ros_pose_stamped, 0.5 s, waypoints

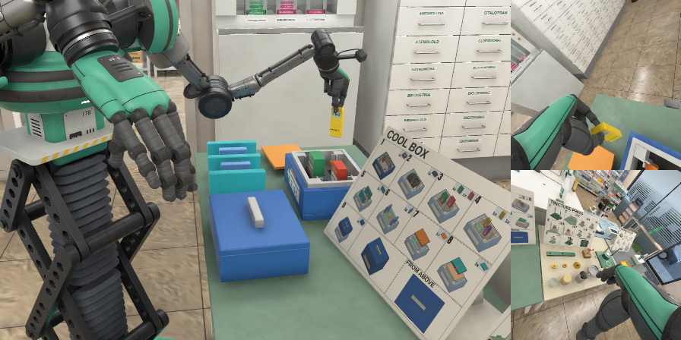R 529 -250 401, 1 0 -100, 100 0 1, 96, tips 15 -12 123, 21 106 124, 4 106 125, -13 107 122, -28 104 102. L 323 664 217, 3 -3 -100, 9 -100 3, 3, tips 15 -33 124, 16 -57 125, 6 -44 68, -10 -40 60, -21 -40 54. Base. Camera 922 -587 630, -53 74 -41, 81 59 1
right_pose: {position: {x: 0.5290, y: -0.2497, z: 0.4005}, orientation: {x: 0.707, y: 0.707, z: 0.002, w: 0.002}}
right_gripper: {position: 0.0960}
right_thumb: {thumb_x: 0.0150, thumb_y: -0.0120, thumb_z: 0.1231}
right_index: {index_x: 0.0211, index_y: 0.1057, index_z: 0.1242}
right_middle: {middle_x: 0.0040, middle_y: 0.1062, middle_z: 0.1253}
right_ring: {ring_x: -0.0125, ring_y: 0.1067, ring_z: 0.1216}
right_little: {little_x: -0.0282, little_y: 0.1044, little_z: 0.1022}
left_pose: {position: {x: 0.3229, y: 0.6642, z: 0.2169}, orientation: {x: 0.999, y: 0.045, z: 0.014, w: 0.016}}
left_gripper: {position: 0.0026}
left_thumb: {thumb_x: 0.0146, thumb_y: -0.0330, thumb_z: 0.1239}
left_index: {index_x: 0.0159, index_y: -0.0574, index_z: 0.1248}
left_middle: {middle_x: 0.0060, middle_y: -0.0439, middle_z: 0.0680}
left_ring: {ring_x: -0.0095, ring_y: -0.0400, ring_z: 0.0601}
left_little: {little_x: -0.0207, little_y: -0.0399, little_z: 0.0543}
base: {forward: 0.0000, left: 0.0000, turn_left: 0.000}

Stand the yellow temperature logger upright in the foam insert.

right_pose: {position: {x: 0.5290, y: -0.2499, z: 0.4004}, orientation: {x: 0.707, y: 0.707, z: 0.003, w: 0.003}}
left_pose: {position: {x: 0.3601, y: 0.6019, z: 0.2610}, orientation: {x: 0.966, y: -0.238, z: 0.037, w: 0.090}}
left_gripper: {position: 0.0000}
left_thumb: {thumb_x: 0.0189, thumb_y: -0.0616, thumb_z: 0.1120}
left_index: {index_x: 0.0209, index_y: -0.0315, index_z: 0.1117}
left_middle: {middle_x: 0.0060, middle_y: -0.0441, middle_z: 0.0627}
left_ring: {ring_x: -0.0096, ring_y: -0.0400, ring_z: 0.0578}
left_little: {little_x: -0.0209, little_y: -0.0408, little_z: 0.0517}
